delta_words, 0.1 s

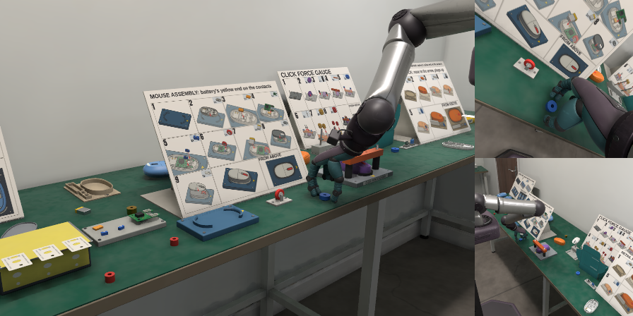R 217 371 1021, 0 100 0, -62 0 79, 42, tips 15 19 124, 24 75 125, 6 75 125, -10 40 66, -22 40 59. Base. Camera 1187, 0 27 96, 100 -1 0

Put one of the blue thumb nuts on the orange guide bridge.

R right 0 close 10t500505500i500495500m500495500r500500500l500500500
